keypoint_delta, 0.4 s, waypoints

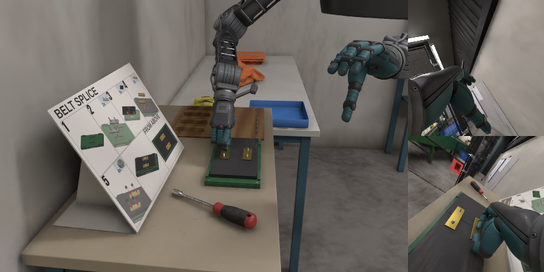R 53 455 961, -1 100 -8, -21 -9 -97, 4, tips 17 33 106, 18 61 108, 7 43 73, -10 40 65. L 224 179 588, -54 57 -61, 38 82 42, 96, tips 15 12 123, 21 -106 124, 4 -106 125, -13 -107 122. Base. Camera 479, -1 39 92, 100 2 0

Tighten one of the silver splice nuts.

R497500499492499497513500506t500500500i500500500m500500501r500500500 L500500500t500500500i500500500m500500500 B500500500
